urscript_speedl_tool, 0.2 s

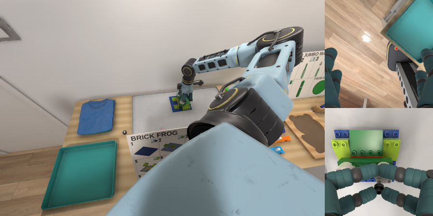R 133 591 488, 0 100 0, 18 0 -98, 0, tips 19 -6 108, 19 5 107, -19 11 108, -19 -11 109. L -528 307 -56, 0 100 0, 67 0 74, 112, tips 19 66 131, 19 -66 131, -19 -66 131, -19 66 131. Base. Head -48 55. Camera 677, 0 82 57, 100 0 0

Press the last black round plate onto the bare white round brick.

speedl(in_tool([0.002, -0.001, 0.002, 0.00, 0.00, 0.00]), a=5) # right
rq_move(255) # right
set_thumb([0.000, 0.000, 0.000]) # right
set_index([0.000, 0.000, 0.000]) # right
set_middle([0.000, 0.000, 0.000]) # right
set_ring([0.000, 0.000, 0.000]) # right
speedl(in_tool([0.002, 0.001, 0.001, 0.00, 0.00, 0.00]), a=5) # left
rq_move(0) # left
set_thumb([0.000, 0.000, 0.000]) # left
set_index([0.000, 0.000, 0.000]) # left
set_middle([0.000, 0.000, 0.000]) # left
set_ring([0.000, 0.000, 0.000]) # left
set_base([0.000, 0.000, 0.00])
set_head([0.00, 0.00])
